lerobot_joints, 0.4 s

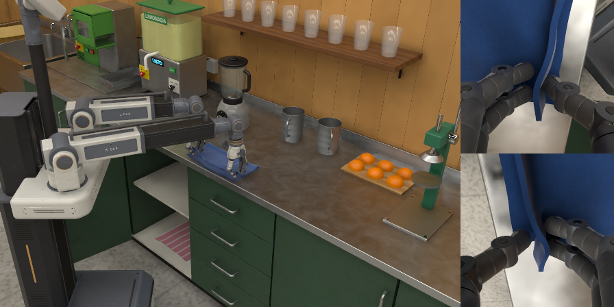R joints -20 90 268 -1 -88 -25, 708 61 925, 4 -1 -100, 71 70 2, 11, tips 0 -14 144, 12 14 146, -12 15 146. L joints 9 91 63 -2 -92 35, 519 256 928, -4 3 -100, -71 -70 0, 6, tips 0 12 145, 12 -11 147, -12 -11 147. Torso joints 657. Camera 628 -1809 2073, 2 87 -49, 100 -2 1
{"right_j1.pos": -19.8, "right_j2.pos": 90.3, "right_j3.pos": 268.4, "right_j4.pos": -1.2, "right_j5.pos": -88.4, "right_j6.pos": -24.6, "right_grip.pos": 9, "right_thumb_x.pos": 0.0, "right_thumb_y.pos": -13.9, "right_thumb_z.pos": 143.9, "right_index_x.pos": 11.5, "right_index_y.pos": 14.4, "right_index_z.pos": 145.9, "right_middle_x.pos": -11.5, "right_middle_y.pos": 14.5, "right_middle_z.pos": 146.1, "left_j1.pos": 9.3, "left_j2.pos": 90.7, "left_j3.pos": 62.6, "left_j4.pos": -2.2, "left_j5.pos": -92.4, "left_j6.pos": 35.2, "left_grip.pos": 5, "left_thumb_x.pos": 0.0, "left_thumb_y.pos": 12.3, "left_thumb_z.pos": 145.1, "left_index_x.pos": 11.5, "left_index_y.pos": -11.0, "left_index_z.pos": 147.3, "left_middle_x.pos": -11.5, "left_middle_y.pos": -10.6, "left_middle_z.pos": 146.9, "t1.pos": 656.6}

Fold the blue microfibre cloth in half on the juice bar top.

{"right_j1.pos": -19.9, "right_j2.pos": 91.8, "right_j3.pos": 271.0, "right_j4.pos": -1.3, "right_j5.pos": -89.8, "right_j6.pos": -24.5, "right_grip.pos": 60, "right_thumb_x.pos": 0.0, "right_thumb_y.pos": -46.3, "right_thumb_z.pos": 145.9, "right_index_x.pos": 11.5, "right_index_y.pos": 45.9, "right_index_z.pos": 146.8, "right_middle_x.pos": -11.5, "right_middle_y.pos": 46.0, "right_middle_z.pos": 146.9, "left_j1.pos": 9.4, "left_j2.pos": 92.8, "left_j3.pos": 65.4, "left_j4.pos": -2.2, "left_j5.pos": -94.4, "left_j6.pos": 34.9, "left_grip.pos": 60, "left_thumb_x.pos": 0.0, "left_thumb_y.pos": 45.7, "left_thumb_z.pos": 145.3, "left_index_x.pos": 11.5, "left_index_y.pos": -46.0, "left_index_z.pos": 146.1, "left_middle_x.pos": -11.5, "left_middle_y.pos": -46.0, "left_middle_z.pos": 146.3, "t1.pos": 656.7}
